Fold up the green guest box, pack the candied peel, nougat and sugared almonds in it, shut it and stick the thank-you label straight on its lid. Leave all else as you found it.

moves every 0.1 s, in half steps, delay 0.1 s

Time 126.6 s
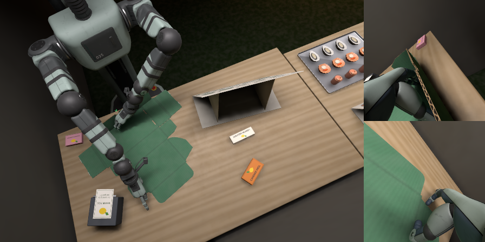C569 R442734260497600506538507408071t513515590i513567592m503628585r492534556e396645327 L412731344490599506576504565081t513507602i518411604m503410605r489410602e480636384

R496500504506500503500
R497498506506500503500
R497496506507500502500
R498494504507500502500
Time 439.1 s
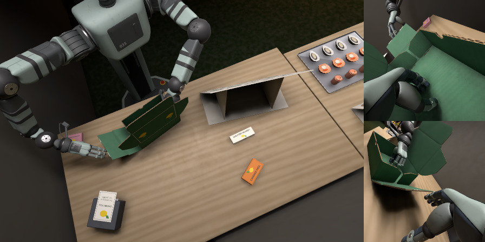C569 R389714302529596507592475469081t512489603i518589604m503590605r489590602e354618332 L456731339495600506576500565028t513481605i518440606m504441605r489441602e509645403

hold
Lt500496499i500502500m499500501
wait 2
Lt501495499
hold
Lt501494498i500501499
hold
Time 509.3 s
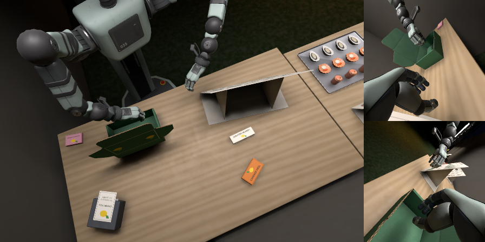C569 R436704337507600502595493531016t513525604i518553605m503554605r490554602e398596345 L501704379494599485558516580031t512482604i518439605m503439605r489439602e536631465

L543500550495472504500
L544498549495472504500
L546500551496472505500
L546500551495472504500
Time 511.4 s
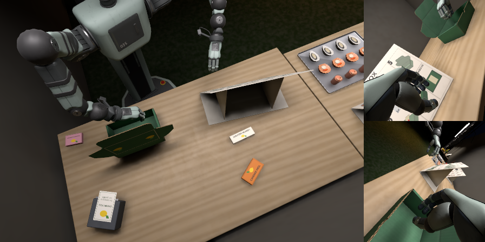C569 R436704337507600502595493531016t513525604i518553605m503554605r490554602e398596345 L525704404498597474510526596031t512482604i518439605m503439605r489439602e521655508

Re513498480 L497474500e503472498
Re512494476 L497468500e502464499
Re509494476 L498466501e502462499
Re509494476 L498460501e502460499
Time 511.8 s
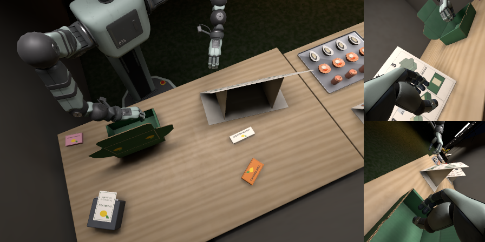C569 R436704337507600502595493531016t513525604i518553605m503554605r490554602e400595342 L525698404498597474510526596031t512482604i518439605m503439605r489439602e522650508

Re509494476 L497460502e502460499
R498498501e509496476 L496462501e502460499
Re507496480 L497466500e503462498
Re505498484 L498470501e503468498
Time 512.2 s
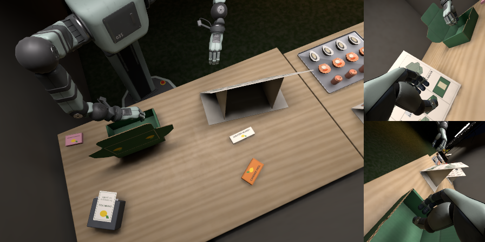C569 R437704337507600502595493531016t513525604i518553605m503554605r490554602e402594337 L525691404498597474510526596031t512482604i518439605m503439605r489439602e521642508

Re504498489 L498478501e502478499
R498498501 L498484501
L498492501
hold
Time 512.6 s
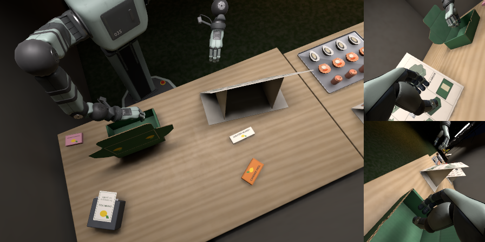C569 R437704337507600502595493531016t513525604i518553605m503554605r490554602e402594334 L525686404498597474510526596031t512482604i518439605m503439605r489439602e522638508

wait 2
R496498501
hold
R493498500 B501501501
R491500502 B502502501
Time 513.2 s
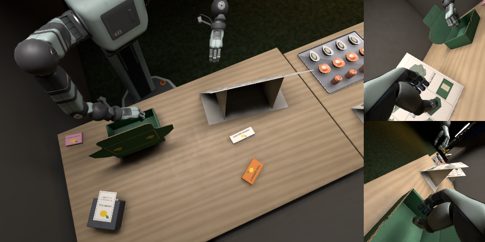C569 R436704337507600502595493531016t513525604i518553605m503554605r490554602e402593335 L525686404498597474510526596031t512482604i518439605m503439605r489439602e521638508

R490500500 B502503501
R489500498 B502503502
R486498501 B503504502
R481498502500502500500 B504504502
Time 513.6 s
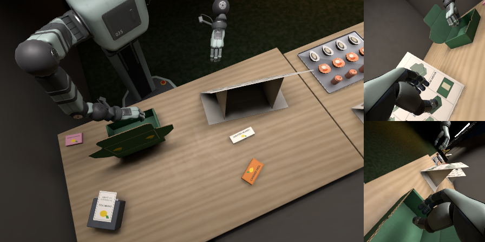C569 R436704337507600502595493531016t513525604i518553605m503554605r490554602e403593334 L526686404498597474510526596031t512482604i518439605m503439605r489439602e523638508

R480498500 B504505503
R480498500 B505505504
R477498499 B505506504
R474500499500502500500 B506507504
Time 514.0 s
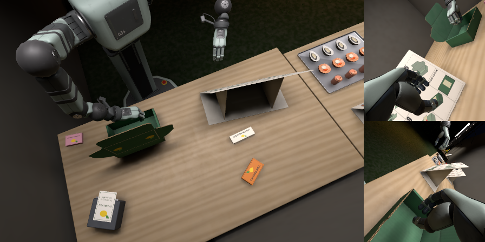C569 R436704337507600502595493531016t513525604i518553605m503554605r490554602e404593333 L529686405498597474509526596031t512482604i518439605m503439605r489439602e525638509

R473500500 B506508504
R471500501500502500500 B507508504
R470500499500502500500 B507508505
R467500499500502500500 B507509505
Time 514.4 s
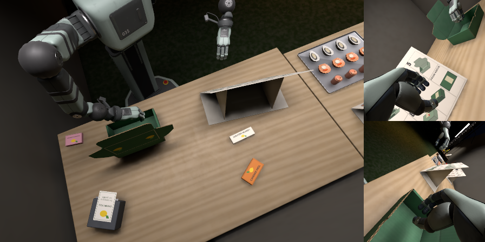C569 R436704337507600502595493531016t513525604i518553605m503554605r490554602e406593332 L533686406498597474508526596031t512482604i518439605m503439605r489439602e528638510

R466498500500502500500 B507510506
R464498501500502500500 B508510506
R464498501500502500500 B509510506
R463500499500504500500 B509511506
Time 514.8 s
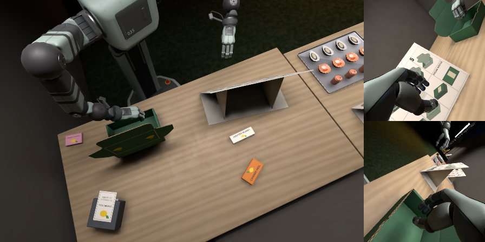C569 R436704337507600502595493531016t513525604i518553605m503554605r490554602e408593331 L539686409499597474506526596031t512482604i518439605m503439605r489439602e532638512

R460500498 B509511506
R457500500500502500500 B510511507
R457500500500502500500 B510512507
R456500498500504500500 B510513507
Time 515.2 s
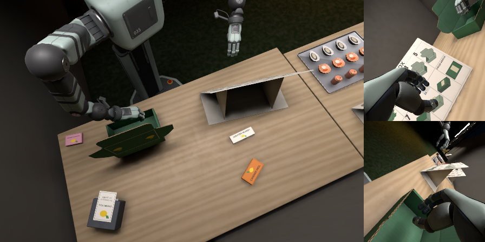C569 R436704337507600502595493531016t513525604i518553605m503554605r490554602e411593330 L545686411499597474505526597031t512482604i518439605m503439605r489439602e537638514

R457498500 B510513507
R455498500500502500500 B511512508
R452500500500502500500 B511513508
R452500499500504500500 B511513508
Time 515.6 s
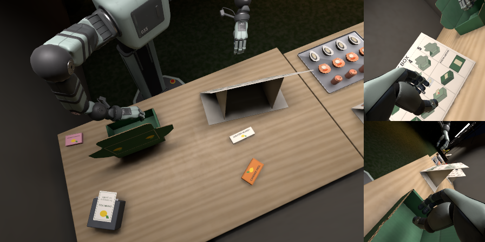C569 R436704338507600502595493531016t513525604i518553605m503554605r490554602e415594329 L554686414500597474502526597031t512482604i518439605m503439605r489439602e542638517

R454500498 B511513507
R453498500500504500500 B511513508
R451500500 B511514508
R452500501500502500500 B511514508
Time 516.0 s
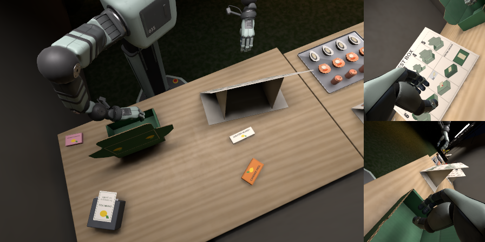C569 R436704337507600502595493531016t513525604i518553605m503554605r490554602e418594329 L562686417500597474500526597031t512482604i518439605m503439605r489439602e548638520

R453500500500504500500 B512514508
R452500498 B512514508
R451500498500502500500 B511514508
R452498500498504501500 B511514508
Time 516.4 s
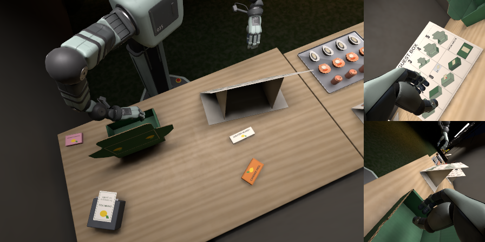C569 R436704337507600502595493531016t513525604i518553605m503554605r490554602e423596328 L570686421501597474498526597031t512482604i518439605m503439605r489439602e553638523

R453498501 B511513508
R453500501500502500500 B511513508
R453500498500502500500 B511513508
R453500498500504500500 B511513507
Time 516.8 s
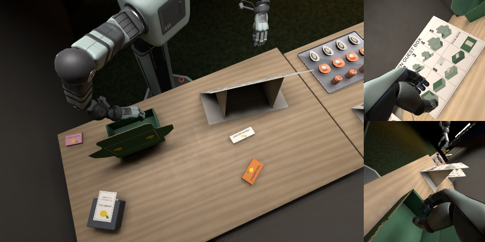C569 R436704338507600501595493531016t513525604i518553605m503554605r490554602e428597329 L577686424502597474496526597031t512482604i518439605m503439605r489439602e559638527

R454500499500504500500 B511513507
R455500501 B511513507
R457498500500502500500 B510512507
R460498500500504500500 B510512507
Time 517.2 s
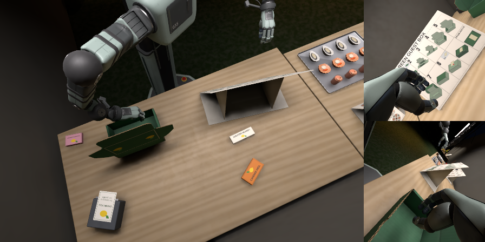C569 R436704337507600501595493531016t513525604i518553605m503554605r490554602e432599329 L585686428502597474493526596031t512482604i518439605m503439605r489439602e564638530

R458500501 B510512507
R460500500500502500500 B509512507
R462500501500502500500 B509511507
R462500500500502500500 B509510506
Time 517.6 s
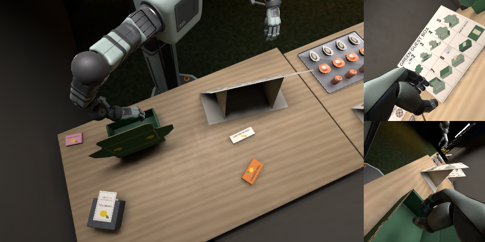C569 R437704338507600502595493531016t513525604i518553605m503554605r490554602e435601329 L592686432503597475491526596031t512482604i518439605m503439605r489439602e569638533

R464500499500504500500 B508510506
R466500498 B508510505
R468500502 B508509505
R470500503500502500500 B507508505
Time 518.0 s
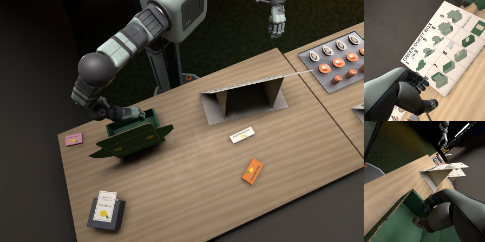C569 R437704337507600502595493531016t513525604i518553605m503554605r490554602e438603330 L597686434503597475490526596031t512482604i518439605m503439605r489439602e573638535

R471500500 B506508505
R471498500 B506508504
R474498501500502500500 B506507504
R478500501 B506506504
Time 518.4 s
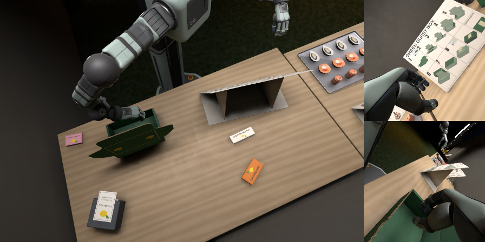C569 R437704338507600502595493531016t513525604i518553605m503554605r490554602e440605331 L602686437504597475488526596031t512482604i518439605m503439605r489439602e576638538

R480500500 B505506504
R480500500 B504505503
R484500503500502500500 B504504502
R484500503 B503504502
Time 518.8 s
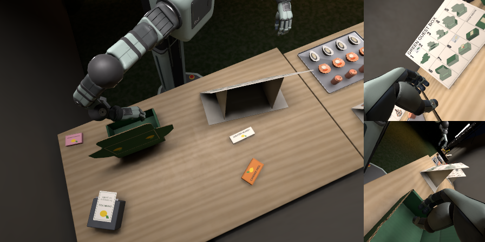C569 R437704338507600502595493531016t513525604i518553605m503554605r490554602e442607332 L606686439504597475487526596031t512482604i518439605m503439605r489439602e578637539

R487500501 B502504502
R492498501 B502503502
R494498501
R496500500 B501501501
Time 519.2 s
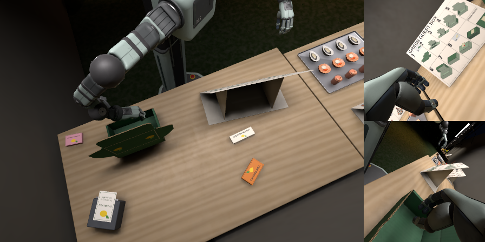C569 R437704338507600502595493531016t513525604i518553605m503554605r490554602e443608332 L608686441504597475487526596031t512482604i518439605m503439605r489439602e580638540

R496500500
hold
hold
hold
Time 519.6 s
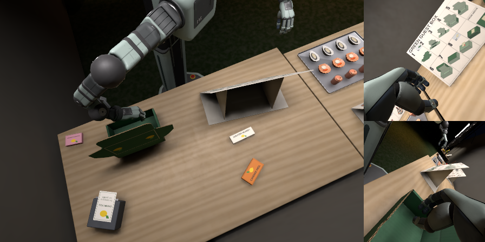C569 R437704338507600502595493531016t513525604i518553605m503554605r490554602e443608332 L608686441504597475487526596031t512482604i518439605m503439605r489439602e580637541

E490499
E467499
E434498
E401497
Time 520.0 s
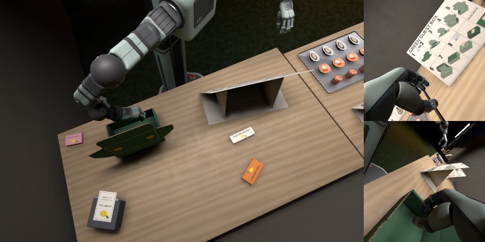C569 R437704338507600502595493531016t513525604i518553605m503554605r490554602e443608332 L608686441504597475487526596031t512482604i518439605m503439605r489439602e580637541

E374496
E358495
E353495
E360496
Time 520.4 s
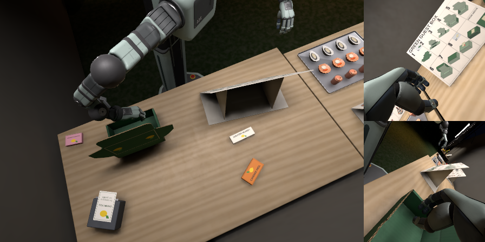C569 R437704338507600502595493531016t513525604i518553605m503554605r490554602e443608332 L608686441504597475487526596031t512482604i518439605m503439605r489439602e580637541

E380497
E409497
E445498
hold
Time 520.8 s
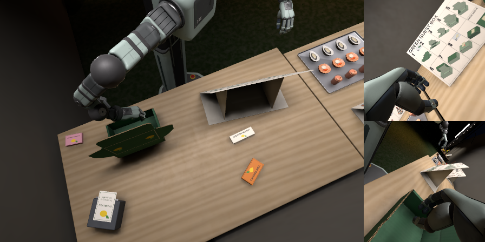C569 R437704338507600502595493531016t513525604i518553605m503554605r490554602e443608332 L608686441504597475487526596031t512482604i518439605m503439605r489439602e580637541

hold
hold
hold
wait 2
R520500500500500502500t500498500i500502500m500502500r500502500e510484502
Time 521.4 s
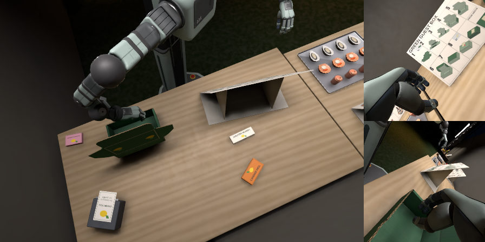C569 R437704338507600502595493531016t513525604i518553605m503554605r490554602e443608332 L608686441504597475487526596031t512482604i518439605m503439605r489439602e580637541

R544502499t500495500i500506500m500505500r500505500
R570500497498498504500t500492500i500509500m500508500r500508500e542464499
R584500496498498506500t500490500i500511500m500510500r500510500
R592500498498500508500t500488500i500511500m500511500r500511500
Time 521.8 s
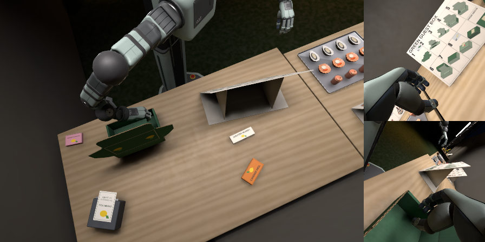C569 R445705337505600502595495532025t513521604i518558605m503558605r490558602e448603332 L608686441504597475487526596031t512482604i518439605m503439605r489439602e580637541

R592504502498500508500t500488500i500511500m500512500r500512500
R590502506498504504500t500488500i500512500m500512500r500512500
R588500512500508500500t500488500i500512500m500512500r500512500
R588500514500512500500t500490500i500510500m500510500r500510499
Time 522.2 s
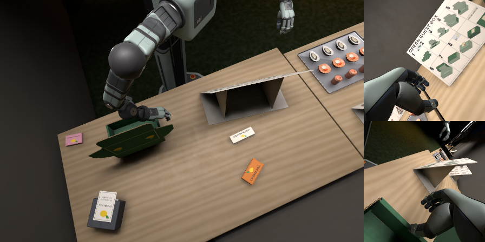C569 R465705337500600500595500531052t513507605i518572606m503572605r489572603e461597332 L608686441504597475487525596031t512482604i518439605m503439605r489439602e580637541

R588502516500512500500
R586502512500512500500
R582502501500514500500
R576500479500516498500
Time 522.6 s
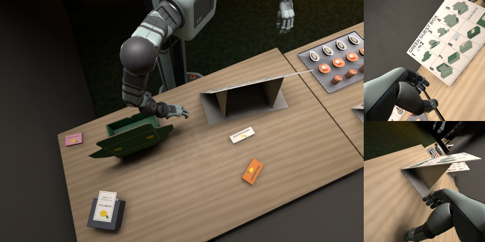C569 R482706339499600500597500524071t513498605i518581606m503581605r489582602e469594333 L608686441504597475487526596031t512482604i518439605m503439605r489439602e580637541

R569496457500516498500
R561492441498516500500
R557492433498518500500
R557498431500520498500
